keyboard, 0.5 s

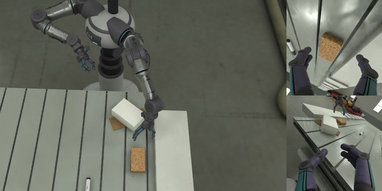R -164 1337 1068, 56 28 -78, -62 -48 -62, 22, tips 0 -17 96, 8 16 96, -8 16 96. L 94 1361 715, -19 90 -40, 93 30 22, 78, tips 0 45 96, 8 -44 97, -8 -44 96. Camera 1447, 6 82 57, 100 -7 0

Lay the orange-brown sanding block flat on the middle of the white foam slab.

L> a20 f16 s50 k6 e9 l15 x1
